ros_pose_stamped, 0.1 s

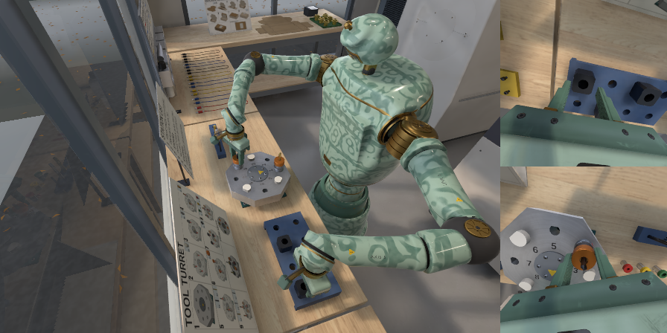R 539 -69 922, 1 0 -100, 41 -91 0, 40. L 478 447 902, 0 0 -100, -1 -100 0, 48. Base. Camera 674 628 1621, -18 -66 -73, -96 29 -3
right_pose: {position: {x: 0.5390, y: -0.0694, z: 0.9225}, orientation: {x: -0.978, y: -0.209, z: -0.004, w: 0.001}}
right_gripper: {position: 0.0404}
left_pose: {position: {x: 0.4782, y: 0.4469, z: 0.9017}, orientation: {x: -1.000, y: 0.003, z: -0.001, w: 0.001}}
left_gripper: {position: 0.0477}
base: {forward: 0.0000, left: 0.0000, turn_left: 0.000}

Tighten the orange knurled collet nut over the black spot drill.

right_pose: {position: {x: 0.5377, y: -0.0692, z: 0.9224}, orientation: {x: -0.993, y: -0.114, z: 0.000, w: 0.003}}
right_gripper: {position: 0.0307}
left_pose: {position: {x: 0.4780, y: 0.4466, z: 0.9021}, orientation: {x: -1.000, y: 0.003, z: -0.002, w: 0.001}}
base: {forward: -0.0001, left: 0.0001, turn_left: 0.000}
